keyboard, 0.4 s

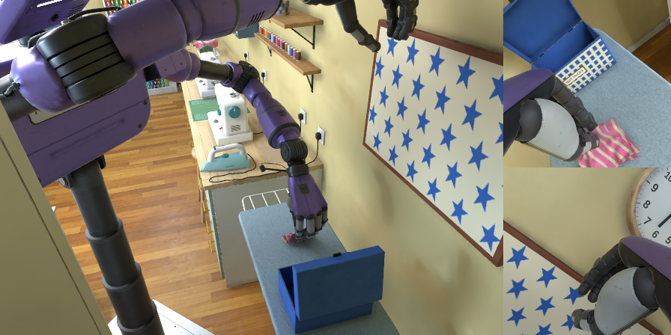R 339 227 967, 51 85 12, 83 -53 20, 31, tips 26 54 218, 37 110 219, 7 110 219, -22 111 213, -48 114 191. L 137 1000 1050, 0 100 2, -23 -2 97, 0, tips 26 -71 217, 37 -93 221, 6 -89 218, -22 -88 213, -48 -91 191. Camera 1944, -3 54 84, 100 6 0

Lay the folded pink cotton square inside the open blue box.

L> a1 r2
